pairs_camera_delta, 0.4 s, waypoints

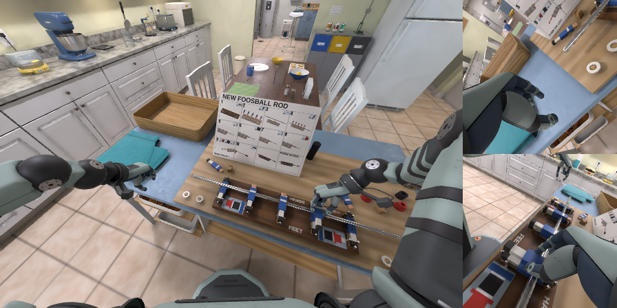R 287 191 505, -15 93 34, -95 -24 21, 9, tips 13 25 104, 13 55 105, 6 37 53, -8 36 47. L -295 104 552, 0 68 73, -33 69 -65, 21, tips 12 -16 104, 12 -63 105, 5 -37 63, -9 -34 55. Base. Camera 1413, 0 -68 -73

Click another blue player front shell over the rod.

R: position x=+1 y=+6 z=+3 rotation rx=+1.4 ry=-0.4 rz=+1.0 grip=-9 thumb thumb_x=+4 thumb_y=+29 thumb_z=-12 index index_x=+6 index_y=-28 index_z=-13 middle middle_x=+0 middle_y=+0 middle_z=+0 ring ring_x=+0 ring_y=+0 ring_z=+0 | L: position x=+0 y=+0 z=+0 grip=+1 thumb thumb_x=+0 thumb_y=+0 thumb_z=+0 index index_x=+0 index_y=+0 index_z=+0 middle middle_x=+0 middle_y=+0 middle_z=+0 ring ring_x=+0 ring_y=+0 ring_z=-1 | base forward=+0 left=+0 turn_left=+0.0
